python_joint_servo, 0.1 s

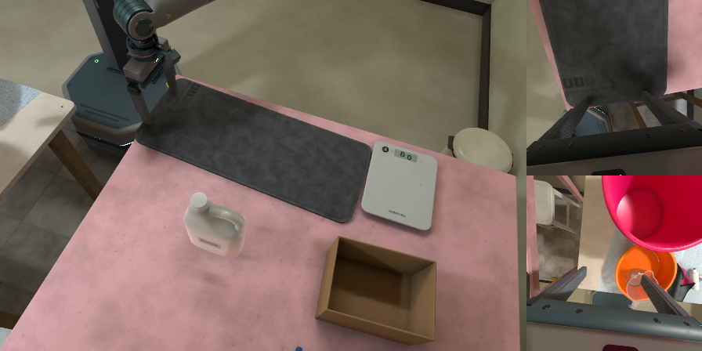R joints 101 -1 -89 58 99 -97 60, 673 75 236, 0 0 -100, 0 -100 0, 128. L joints 39 84 -47 119 82 -86 -60, 418 509 30, 0 0 -100, 100 -5 0, 128. Torso joints 619. Camera 963 944 795, -48 -11 -87, -32 95 6
right.servo_j([1.768, -0.019, -1.546, 1.012, 1.733, -1.697, 1.045])
right.gripper.move(0.128)
left.servo_j([0.676, 1.463, -0.817, 2.070, 1.436, -1.502, -1.041])
left.gripper.move(0.128)
torso.move(0.619)

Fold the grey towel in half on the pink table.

left.servo_j([0.672, 1.463, -0.819, 2.071, 1.430, -1.496, -1.052])
